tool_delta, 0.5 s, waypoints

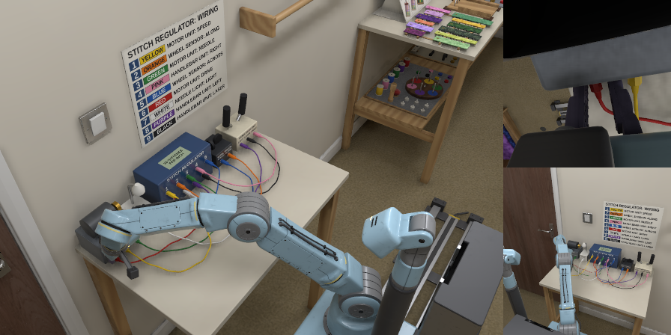R -391 1059 790, -28 94 20, 59 0 80, 20. Base. Camera 1939, 0 67 74, 100 1 0

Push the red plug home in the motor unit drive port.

R500500500500500500480 B500500500
